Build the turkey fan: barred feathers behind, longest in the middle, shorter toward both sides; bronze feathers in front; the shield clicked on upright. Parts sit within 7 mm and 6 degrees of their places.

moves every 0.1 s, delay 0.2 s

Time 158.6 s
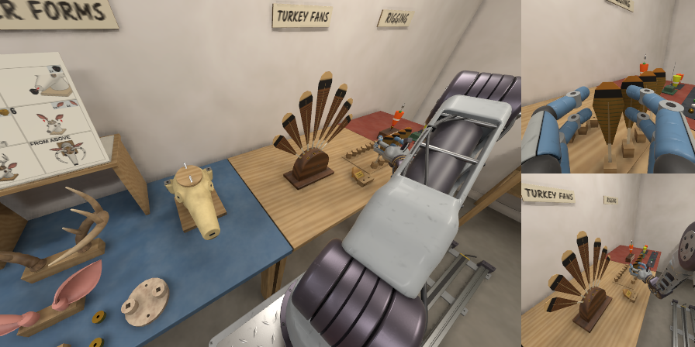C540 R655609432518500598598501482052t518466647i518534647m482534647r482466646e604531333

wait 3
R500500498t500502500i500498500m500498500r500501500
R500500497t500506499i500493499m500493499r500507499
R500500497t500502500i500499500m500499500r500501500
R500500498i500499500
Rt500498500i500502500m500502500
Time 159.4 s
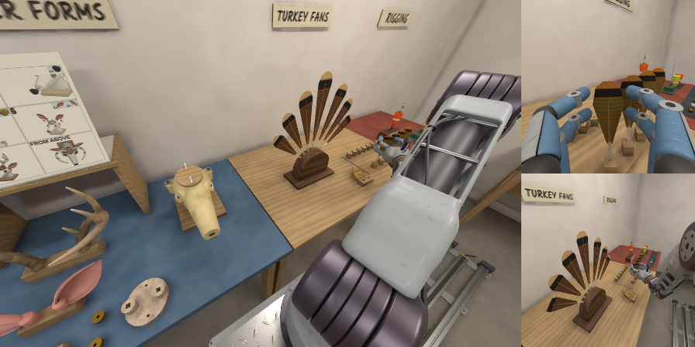C540 R655609431518500598598501482048t518468647i518532646m482532646r482468646e605531332

Ri500501500m500501500r500499500
R500500500
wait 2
Rt500503500i500497500m500497500r500503500
Rt500505500i500495500m500495500r500505500
hold
Rt500505500i500495500m500495500r500505500
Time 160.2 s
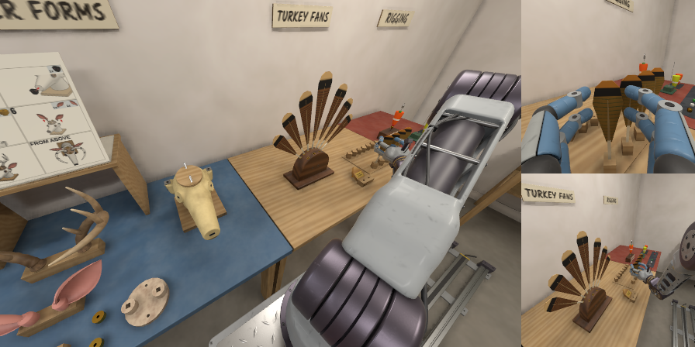C540 R655609430518500598598501482047t518468646i518532646m482532646r482468646e605531332

Rt500505500i500495500m500496500r500505500
Rt500505500m500496500
Rt500501500i500499500m500499500r500501500
Rt500504498i500493498m500493498r500506498
Rt500507498i500488497m500488497r500511497
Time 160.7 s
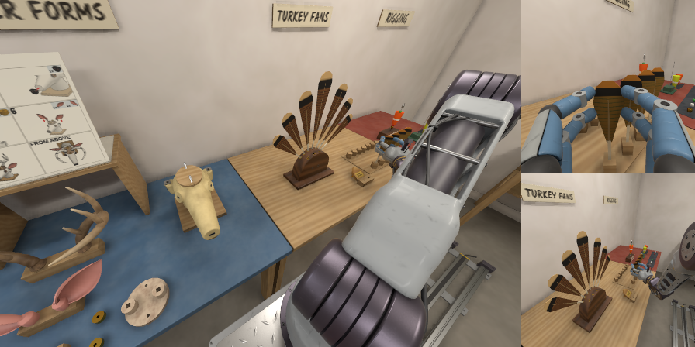C540 R655609430518500598598500482036t518475647i518527647m482526647r482474647e605531332

Rt500510497i500486496m500486496r500513496
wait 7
R500498500
R499495500
R499493499
R499492499
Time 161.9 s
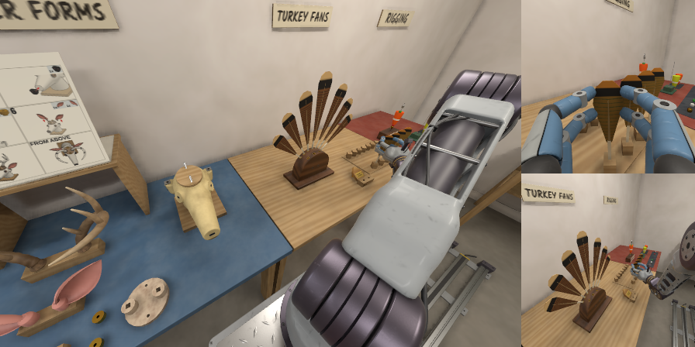C540 R655609430518500598598500482034t519475646i518525646m482525646r482475646e605531332

R500485500
R499477500
R494470499500498499500
R487468499500497497500
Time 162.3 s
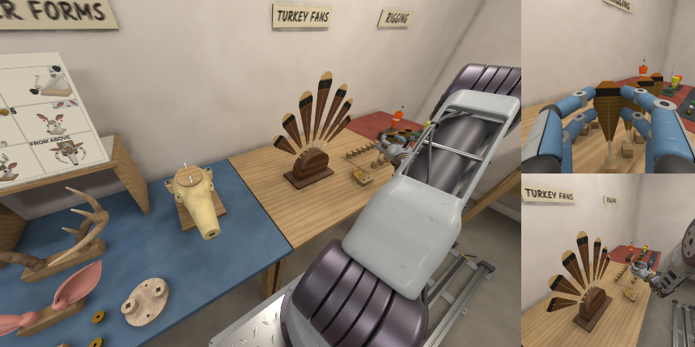C540 R655604430518499598598500482033t519475646i518525646m482525646r482475646e603527331

R479472498501495495500
R473478498501492494500
R470481497501491493500
R469482496501491493500
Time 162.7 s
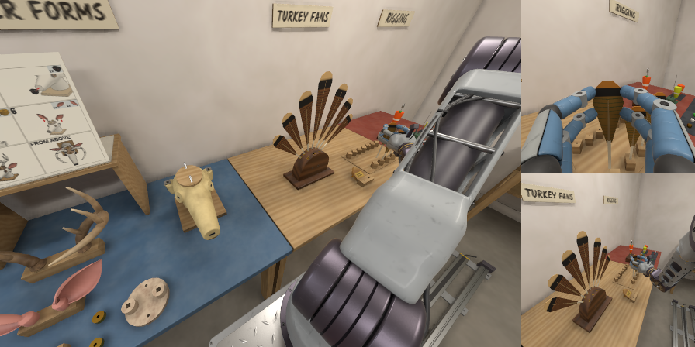C540 R649592430514498599599496486033t519475646i518525646m482525646r482475646e599518327

R468483495502491493500
R468483494502491493500
R467482494501491492500
R466483494501491492500
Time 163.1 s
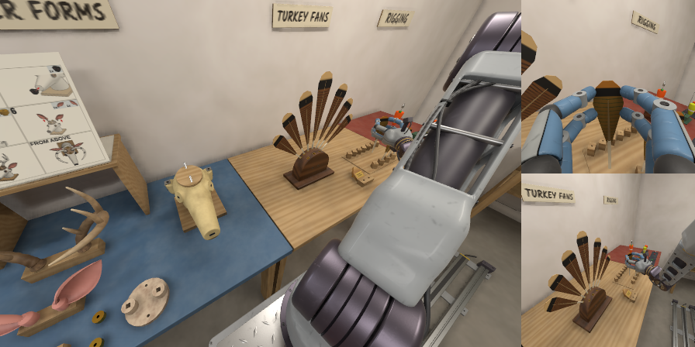C540 R636584428501496600599486499033t519475646i518525646m482525646r482475646e594511325

R465486493501492493500
R464488493501492494500
R464489491502492494500
R464491489501493494500
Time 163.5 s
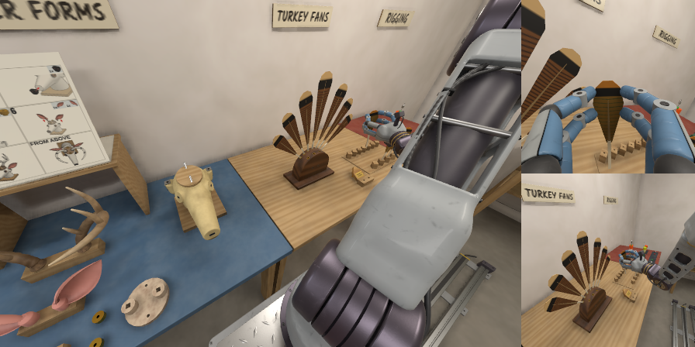C540 R620577425488495599596475510033t519475646i518525646m482525646r482475646e589504322

R465493486501494495500
R465495485501494496500
R466499484501494496500
R467501484501495496500
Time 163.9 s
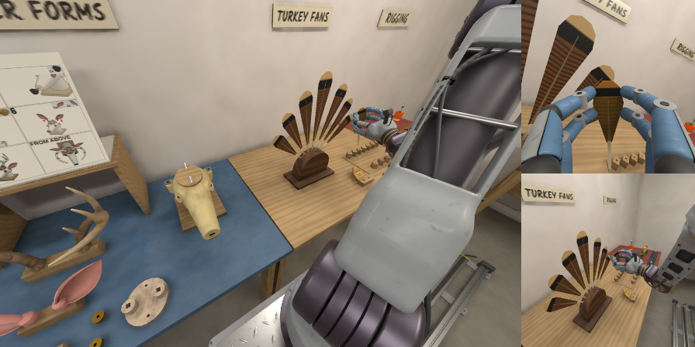C540 R605573420478495597593467519033t519475646i518525646m482525646r482475646e583498319

R467502484501496496500
R465501484501496496500
R466501486500495497500
R467501487500495497500
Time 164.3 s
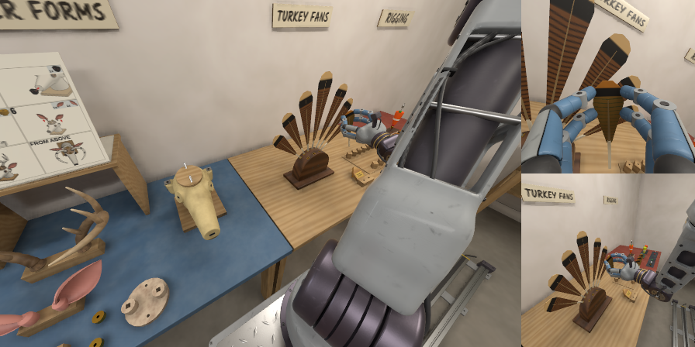C540 R590573413471495596589461524033t519475646i518525646m482525646r482475646e578494317

R467502486501495497500
R466503485501496496500
R466501485500496496500
R465499485500495497500
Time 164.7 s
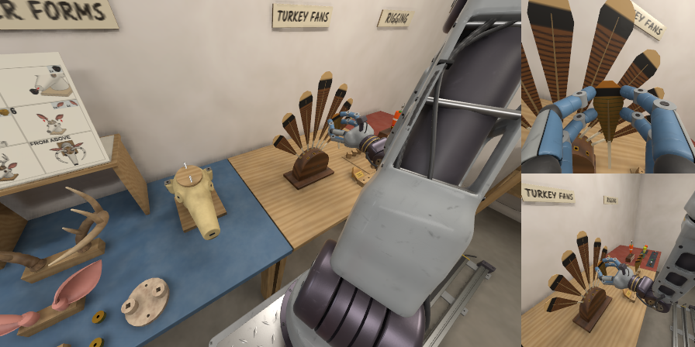C540 R575573407465496594585457530033t519475646i518525646m482525646r482475646e572491316

R465500484501495497500
R465501483501496496500
R466501483500496496500
R465500484500495497500
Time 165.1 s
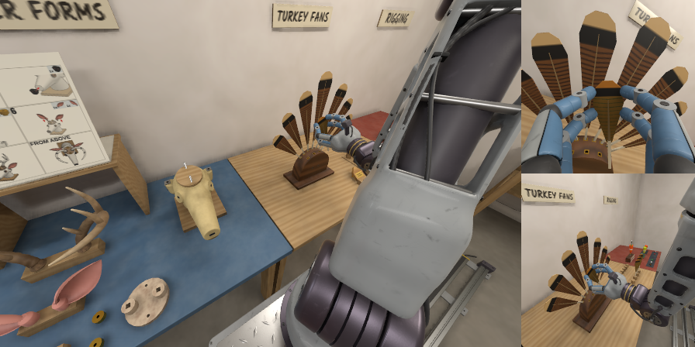C540 R560574400459497591581452534033t519475646i518525646m482525646r482475646e566487314

R465502484501495497500
R466503487501496497500
R474506497500497498500
R484509508500498498500
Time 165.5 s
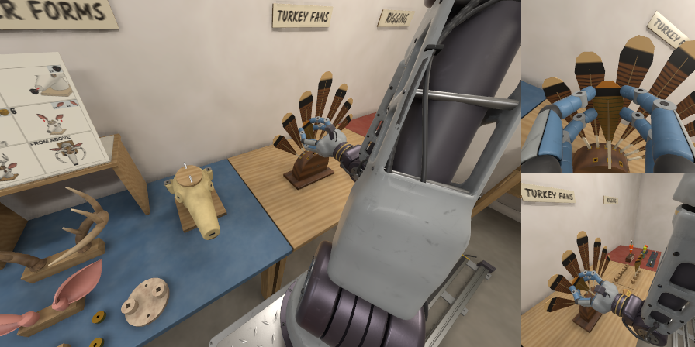C540 R545574393454499589576448539033t519475646i518525646m482525646r482475646e560485313

R495511510
R502510507
R503506503
R501502501
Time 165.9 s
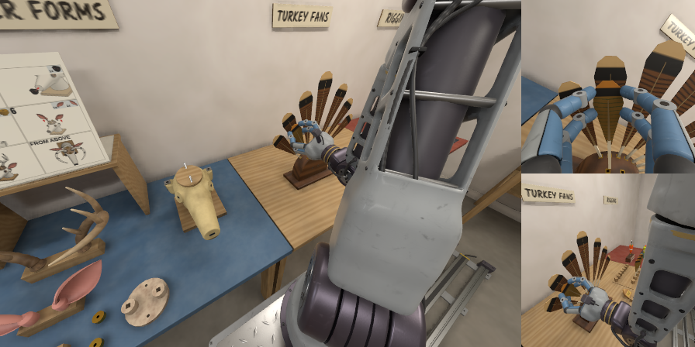C540 R537577394451500587573445541033t519475646i518525646m482525646r482475646e558486317

hold
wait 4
R500501501
R500503502
R499504502
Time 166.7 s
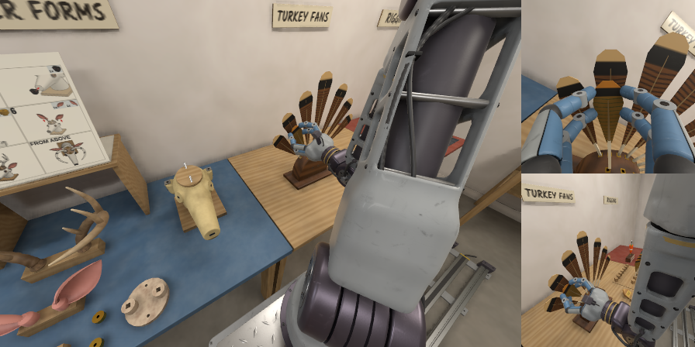C540 R538579395451500587573445541033t519475646i518525646m482525646r482475646e559488319

R499504502
R500504502
R501504502
R502503501
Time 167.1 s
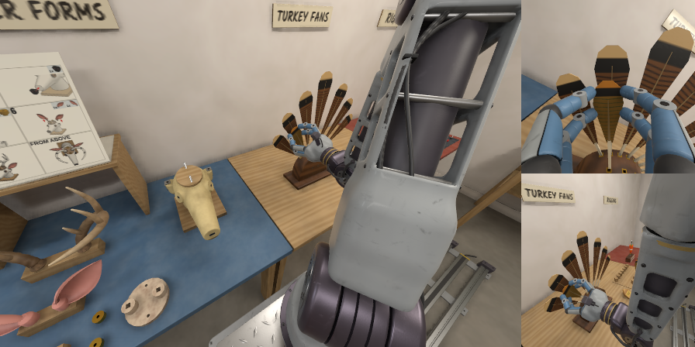C540 R537581396451500587573445541033t519475646i518525646m482525646r482475646e559489321

R502503501
hold
hold
hold
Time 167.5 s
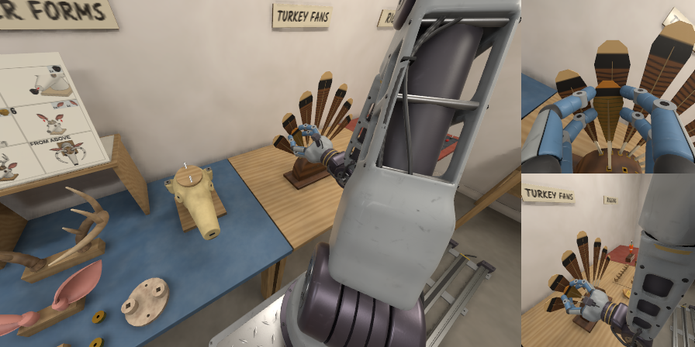C540 R538582397451500587573445541033t519475646i518525646m482525646r482475646e560490322

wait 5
R500501500
hold
hold
hold
hold
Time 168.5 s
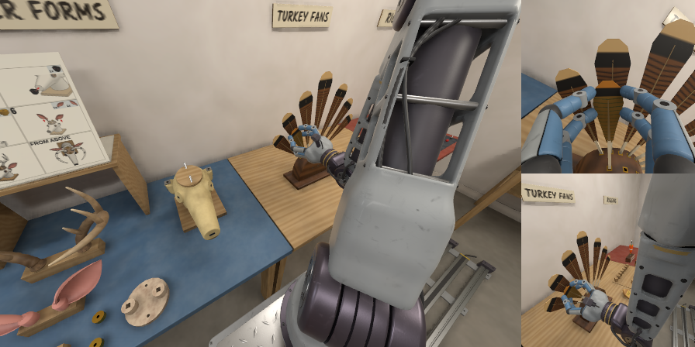C540 R538582397451500587573445541033t519475646i518525646m482525646r482475646e560490323

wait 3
R500501500
R500502500
R500502500
R501501500
R501501500
R500502501
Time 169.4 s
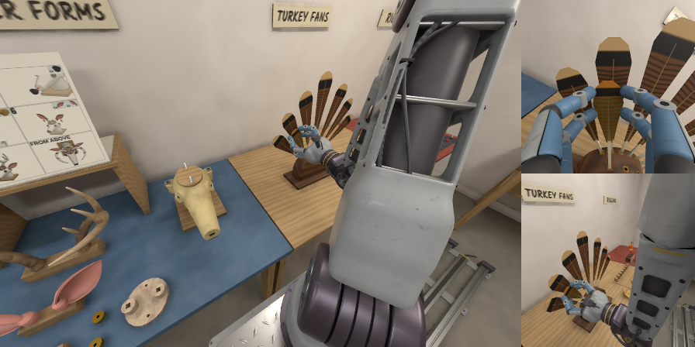C540 R538583397451500587573445541033t519475646i518525646m482525646r482475646e560491323

R500502501
R501502501
R501502500
R501502500
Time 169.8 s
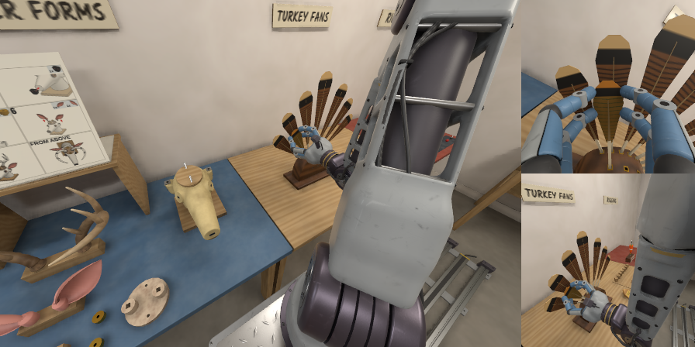C540 R538584397451500587573445541033t519475646i518525646m482525646r482475646e561491324

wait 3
Ri501487496m501487496r501511497
hold
hold
R500501501
R501503501
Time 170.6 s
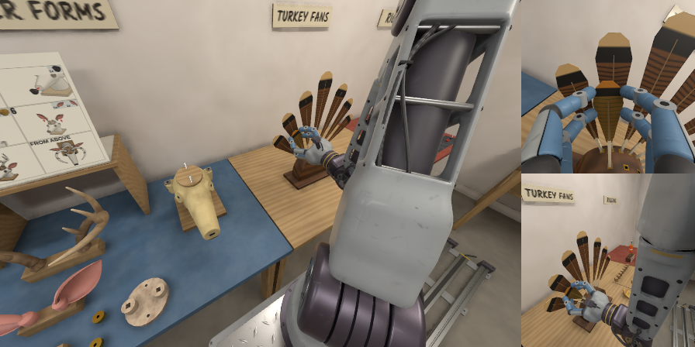C540 R539584397451500587573445541033t519475646i518525646m482525646r482475646e561492324

R502504501
R502504501
R503505502
R504506502
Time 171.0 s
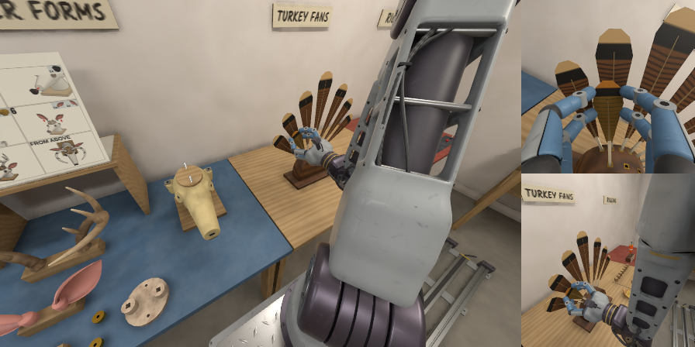C540 R539585397451500587573445541033t519475646i518525646m482525646r482475646e562493325

R504507502
R503506502
R503505502
R503504501
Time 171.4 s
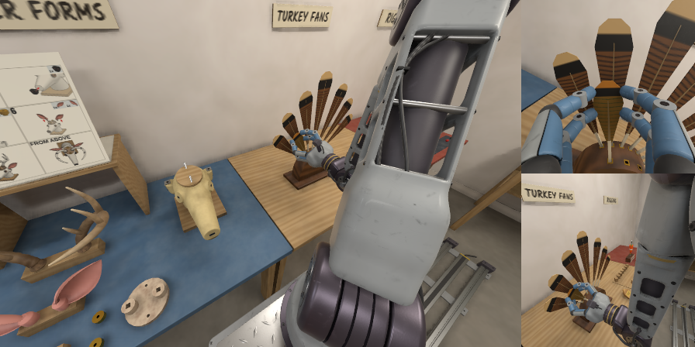C540 R541588398451500587573445541033t519475646i518525646m482525646r482475646e564495328

R503504502
R502504502
R502503501
R501502501
